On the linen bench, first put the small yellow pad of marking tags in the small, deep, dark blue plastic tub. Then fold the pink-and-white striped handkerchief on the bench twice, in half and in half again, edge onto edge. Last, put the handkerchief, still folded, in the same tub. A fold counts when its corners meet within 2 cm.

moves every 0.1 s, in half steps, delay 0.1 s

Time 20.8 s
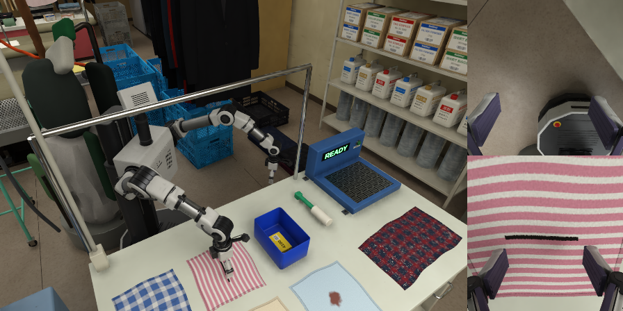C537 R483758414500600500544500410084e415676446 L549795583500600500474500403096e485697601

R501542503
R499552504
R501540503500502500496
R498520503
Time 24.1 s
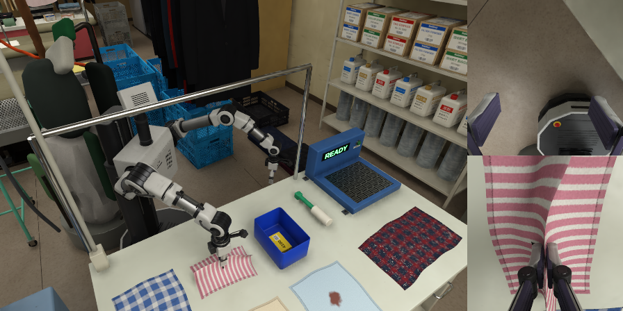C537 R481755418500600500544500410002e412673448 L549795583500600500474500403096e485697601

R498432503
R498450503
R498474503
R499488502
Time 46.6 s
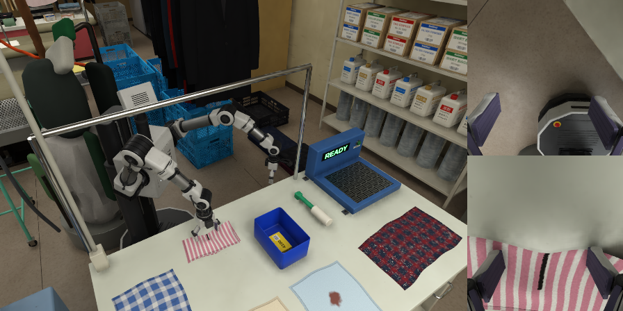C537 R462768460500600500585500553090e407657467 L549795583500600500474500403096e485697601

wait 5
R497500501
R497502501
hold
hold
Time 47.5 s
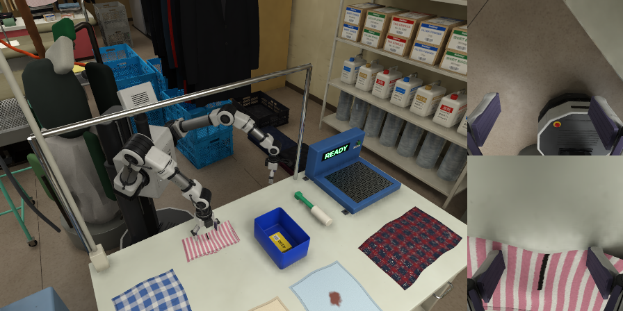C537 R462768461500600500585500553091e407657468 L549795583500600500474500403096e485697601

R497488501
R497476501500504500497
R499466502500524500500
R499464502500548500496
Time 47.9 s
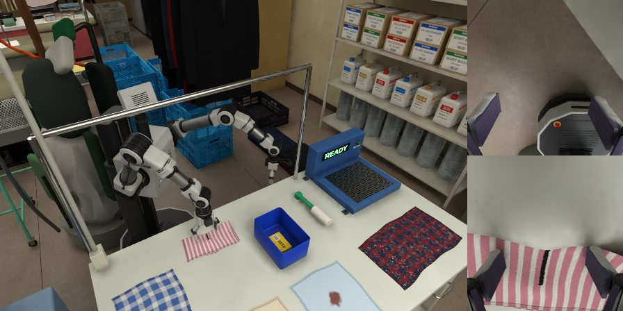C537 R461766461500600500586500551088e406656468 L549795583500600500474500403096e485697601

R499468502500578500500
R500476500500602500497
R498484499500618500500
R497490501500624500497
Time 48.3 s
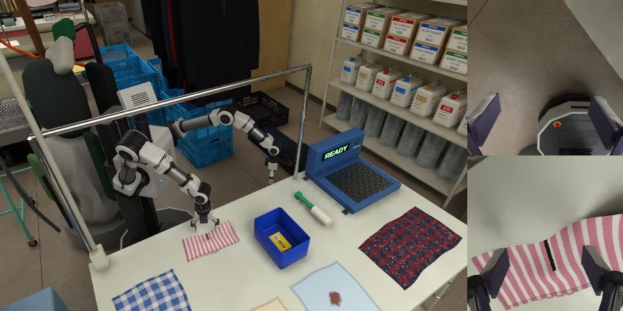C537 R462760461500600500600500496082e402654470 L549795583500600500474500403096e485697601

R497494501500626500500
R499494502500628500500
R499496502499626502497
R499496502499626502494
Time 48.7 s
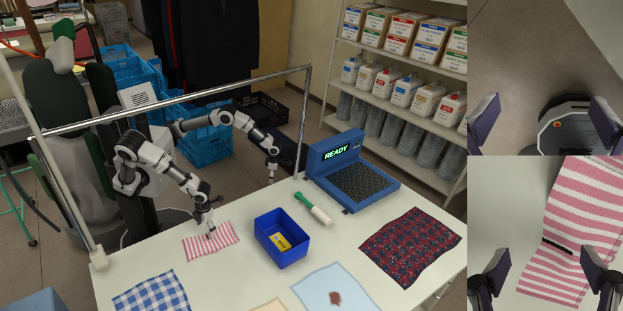C537 R462759460500600500562500421076e401654470 L549795583500600500474500403096e485697601

R499496502500628500500
R497496501500628500500
R497496501500626500497
R497496501500620500500
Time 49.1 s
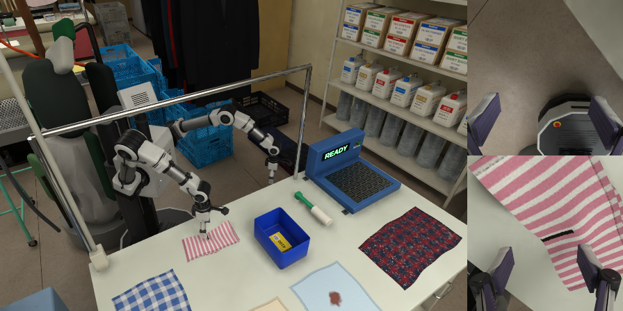C537 R462759461500600500479500402070e401654470 L549795583500600500474500403096e485697601

R499498502500610500500
R499502502500598500500
R499506502500576500500
R497506501500554500500
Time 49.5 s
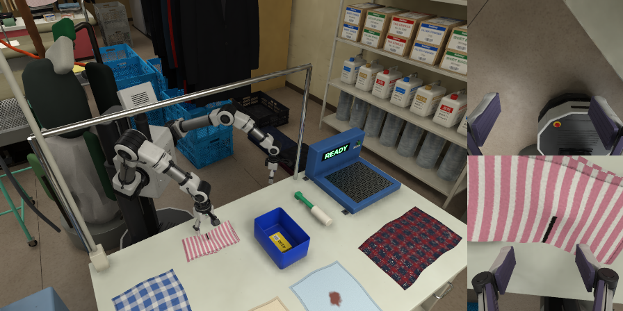C537 R462759461500600500419500441070e401654470 L549795583500600500474500403096e485697601

R497504501500526500500
R497500501500510500500
hold
hold
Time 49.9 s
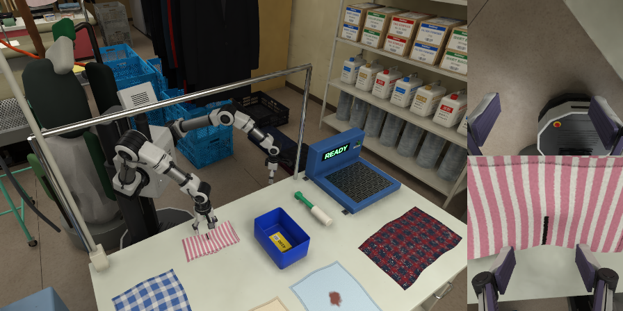C537 R462760460500600500410500457070e402654470 L549795583500600500474500403096e485697601

hold
R501514503500498500503
R501530506500496500504
R502536504
R501526503
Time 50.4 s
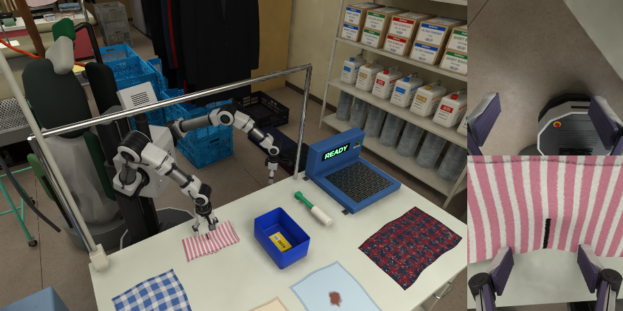C537 R462764461499600501411500455074e404655469 L549795583500600500474500403096e485697601

R499518502
R499512502498500499504
R499508502
R499504502500500500505
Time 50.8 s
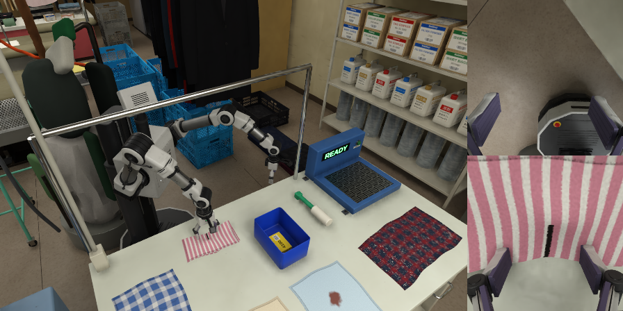C537 R462767461500600500411500455078e407657469 L549795583500600500474500403096e485697601

R497506501
R497504501500500500504
R496506502
R497504505500500500503
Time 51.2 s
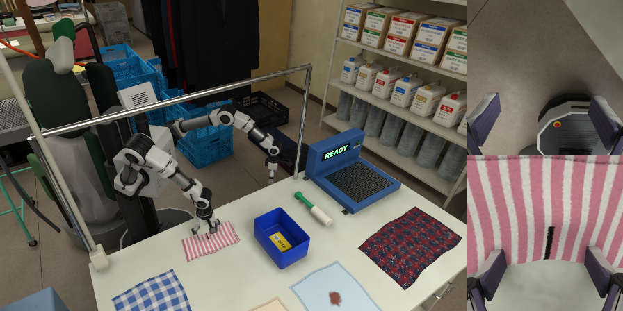C537 R462768461500600500411500455088e408657469 L549795583500600500474500403096e485697601

hold
R498502503
hold
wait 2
R494500501500488500500
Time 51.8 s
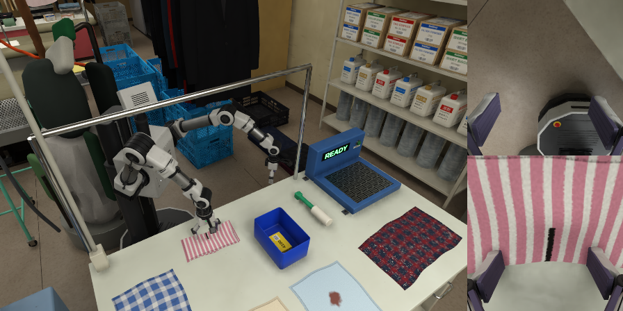C537 R462768462500600500411500455091e408657469 L549795583500600500474500403096e485697601

R491500499500476500500
R488502497500466500500
R488502497500464500500
R488502497500458500500
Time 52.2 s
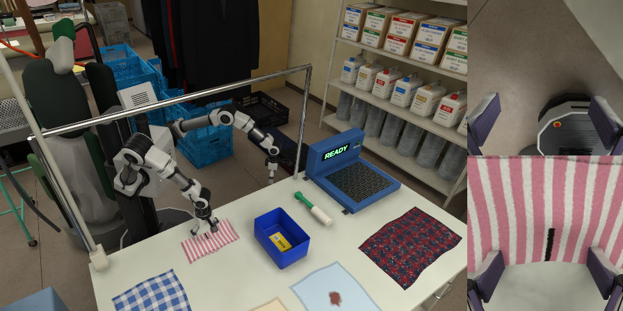C537 R461768461500600500419500441091e407657468 L549795583500600500474500403096e485697601

R486502495500454500500
R484502494500452500500
R484500494500450500500
R483500496500448500500
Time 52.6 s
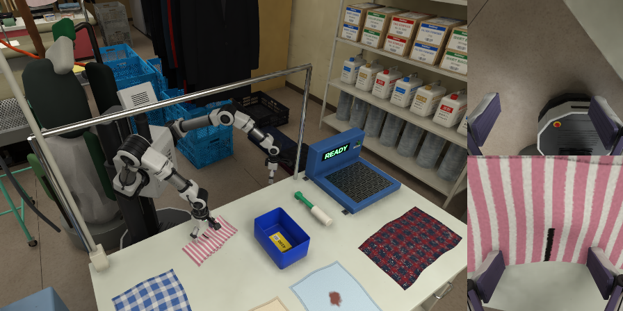C537 R458768460500600500441500419091e404657466 L549795583500600500474500403096e485697601

R483502496500446500500
R483502496500444500500
R484500494500444500500
R484500494500446500500
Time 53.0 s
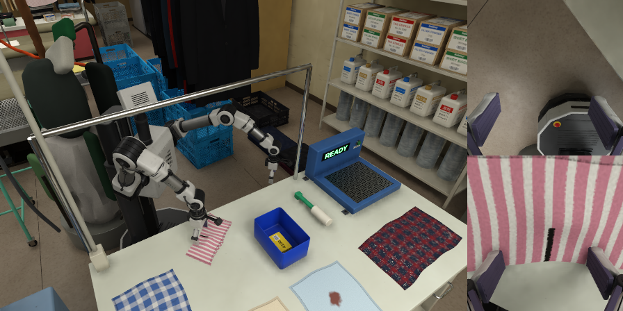C537 R455768460500600500474500403091e401657463 L549795583500600500474500403096e485697601

R483502493500446500500
R483502496500448500500
R483502496500448500500
R484500494500450500500
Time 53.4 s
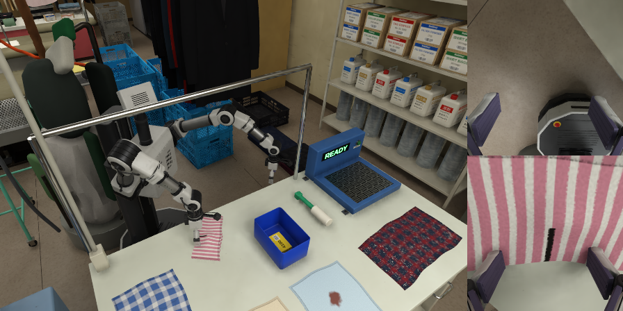C537 R453768458500600500510500400091e398657460 L549795583500600500474500403096e485697601

R486500495502452501500
R486502495499454502500
R488502497499458502500
R489502498500464500500
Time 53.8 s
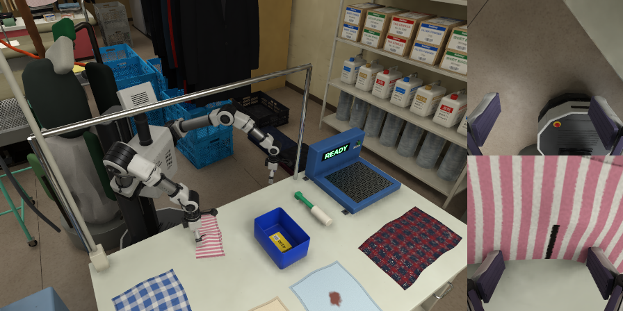C537 R450768457500600500540500409091e395658457 L549795583500600500474500403096e485697601

R489502498502470501500
R491502499500480500500
hold
hold
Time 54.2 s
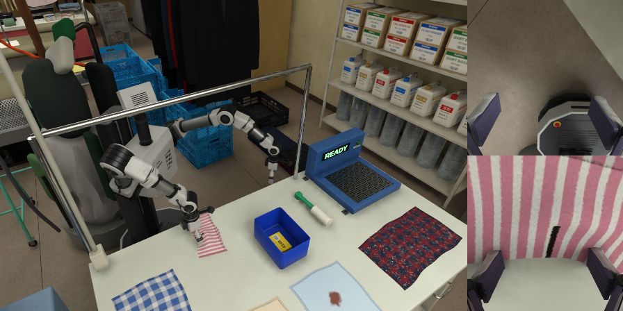C537 R449768457500600500556500417091e393658455 L549795583500600500474500403096e485697601

hold
R499502502502494501500
R498502503502488501500
R498502503500484500500
R496500502500484500500
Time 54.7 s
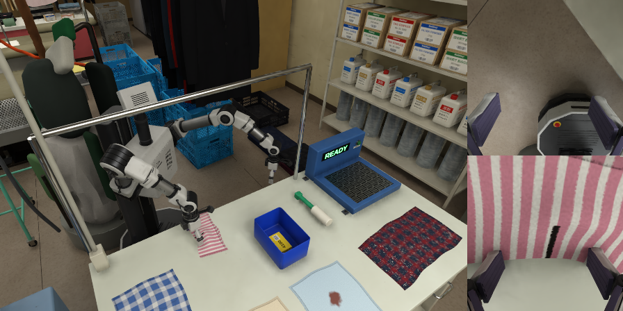C537 R449768457500600500559500419091e393658455 L549795583500600500474500403096e485697601

R496490502
R499478502502492501495
R505466503500476500496
R512464503500452500493
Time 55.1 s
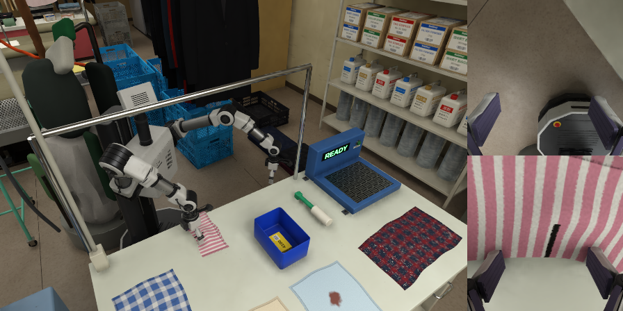C537 R449767457500600500565500424089e391658455 L549795583500600500474500403096e485697601

R523472506500424500500
R535482505500402500491
R542490506500390500500
R540496508500386500488
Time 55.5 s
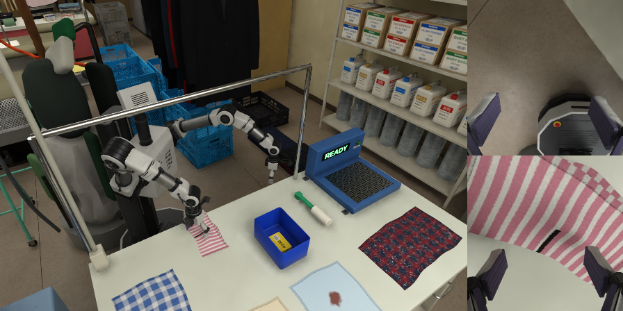C537 R453761458500600500592500462086e394655461 L549795583500600500474500403096e485697601

R533502508501390498500
R527512506501404498500
R517522504501432498500
R508530503499464497500
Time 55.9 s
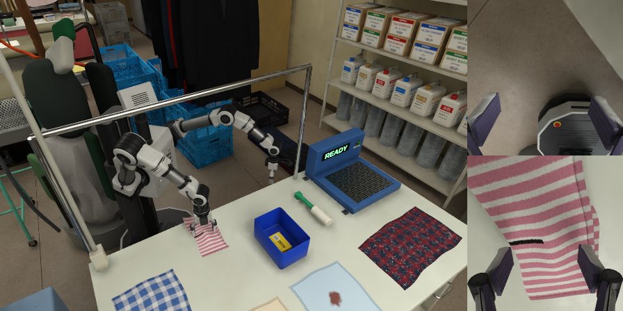C537 R460762459499600500594501533074e402655467 L549795583500600500474500403096e485697601

R501526503
R497518501501496498504
R497508501500500500500
R497506501500500500505
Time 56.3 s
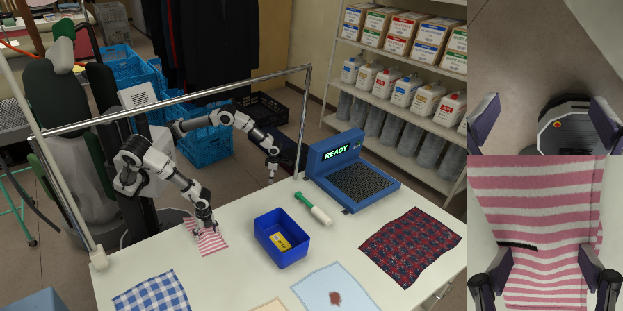C537 R462767459500600500587500549077e405657466 L549795583500600500474500403096e485697601

R497506501
R496506499500500500504
hold
R496504499
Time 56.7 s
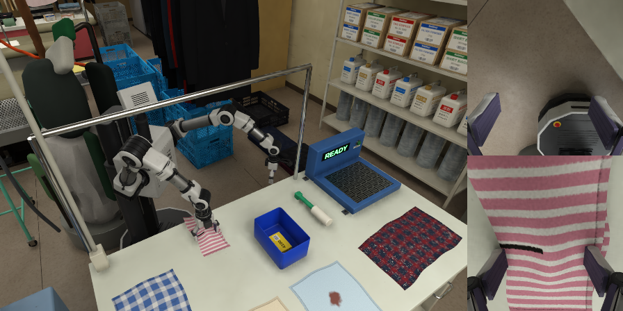C537 R462768459500600500587499549087e406657465 L549795583500600500474500403096e485697601

hold
R496502499
hold
hold
R497502501
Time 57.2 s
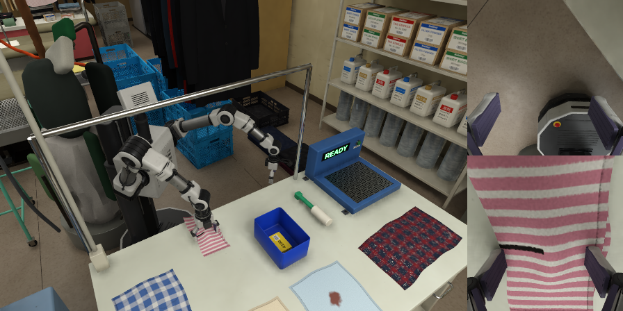C537 R461768459501600500587499549087e405657465 L549795583500600500474500403096e485697601

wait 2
R497494501
R497486501499500502490
R502482508
R506484516500502500488
R506492516
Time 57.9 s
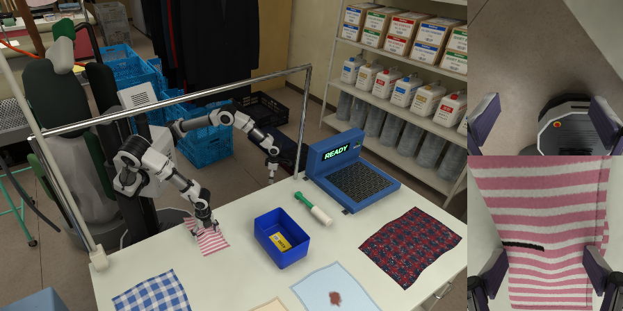C537 R461766459500600500587500549078e405657467 L549795583500600500474500403096e485697601

R504502508
R502510501
R500514500
hold
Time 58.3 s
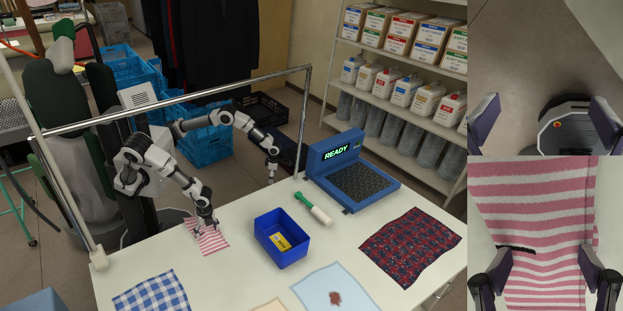C537 R463766461500600500588500548074e407656469 L549795583500600500474500403096e485697601

R496506502500500500504
hold
R496508499500500500509
R496508499
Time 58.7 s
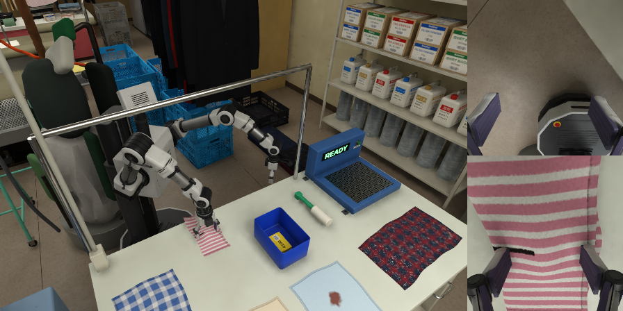C537 R463767461500600500588499548080e407657469 L549795583500600500474500403096e485697601

R496506499500500500504
R496506499
R496504499
hold
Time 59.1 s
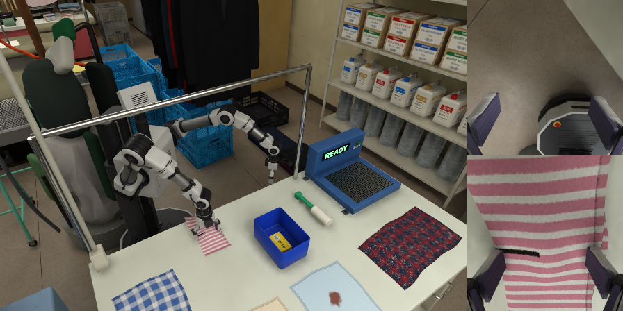C537 R462768461501600500588499548089e407657468 L549795583500600500474500403096e485697601

R496502499
hold
R497502501
hold
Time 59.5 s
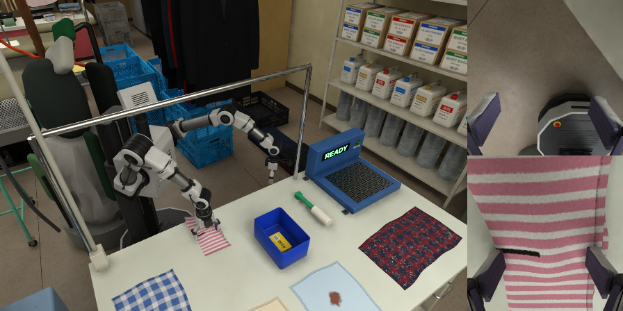C537 R462768461501600500588499548089e407657468 L549795583500600500474500403096e485697601

hold
R497492501
R496482502499504502497
R497472508500522500500
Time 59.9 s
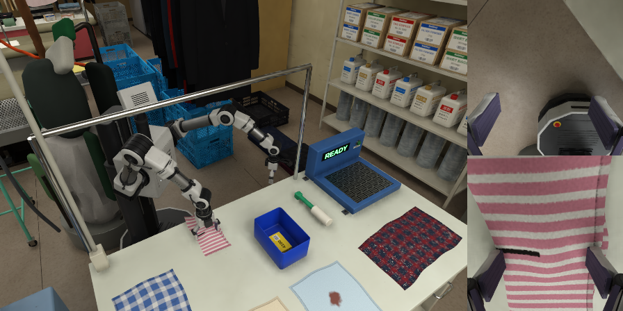C537 R462768461501600500588499548089e407657468 L549795583500600500474500403096e485697601

R495466518502548497500
R493470536502578494500
R489478553501602491500
R488488564498618489500
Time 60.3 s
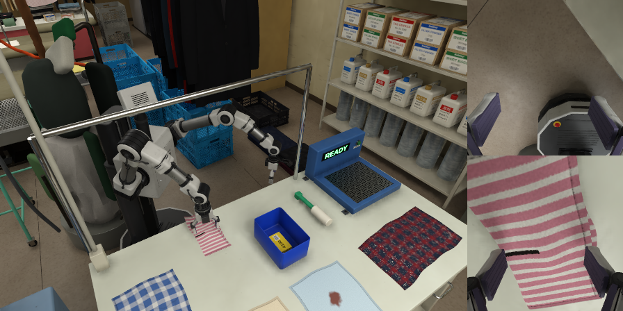C537 R461762464503600501598497520086e403653472 L549795583500600500474500403096e485697601

R486494570497624486500
R485502572496622488500
R485506565495612489500
R488512550494588494500
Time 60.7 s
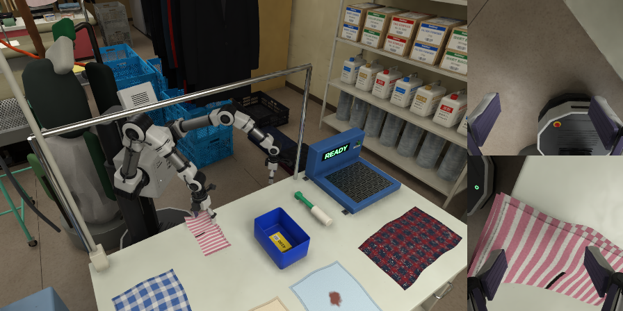C537 R459761477509599493581489443086e404648496 L549795583500600500474500403096e485697601

R491516535498560496500
R495512518501532498500
hold
R497500501
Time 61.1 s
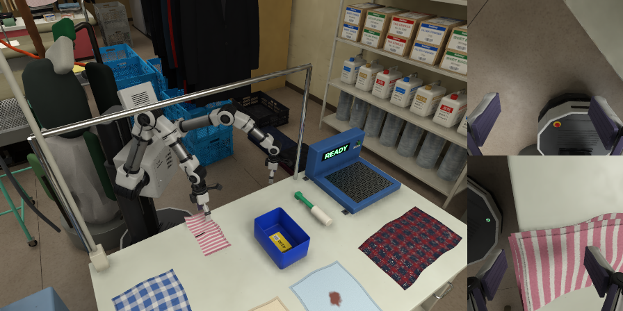C537 R458764485507599485546484413086e407650516 L549795583500600500474500403096e485697601

hold
hold
R496512499497500498500
R494524498495500497500
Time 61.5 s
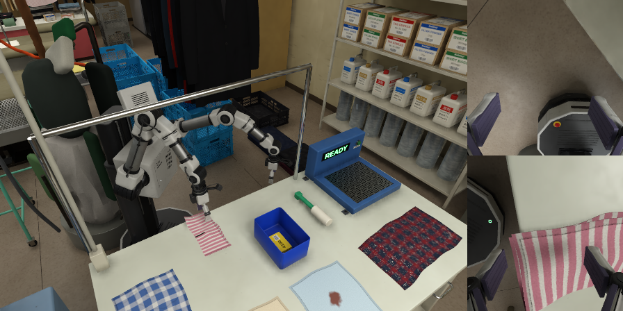C537 R458764485507599486546485412086e407650516 L549795583500600500474500403096e485697601

R496528495495500497500
R500522493
R503512492498500499500
R503502492
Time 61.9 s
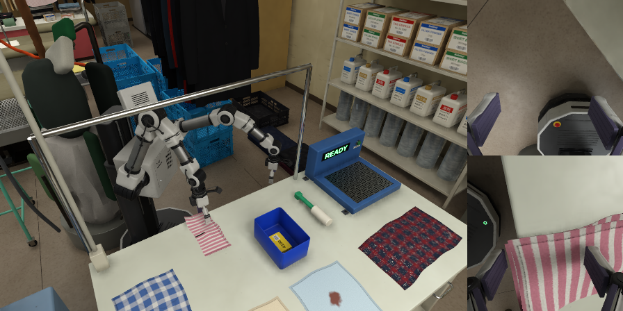C537 R457769484508598484545482413086e411652516 L549795583500600500474500403096e485697601

R503494492502500501500
R502488494505500503500
R502484494508500503500
R502484494508500503500
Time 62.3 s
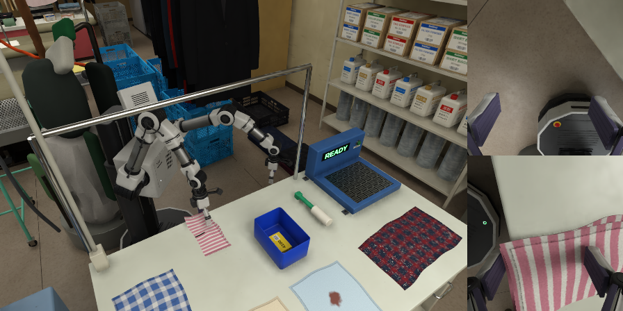C537 R458768483507599485545483413086e411652512 L549795583500600500474500403096e485697601

R501488491507500504500
R504490491507500504480
R499490502505500503500
R491490513504500501460
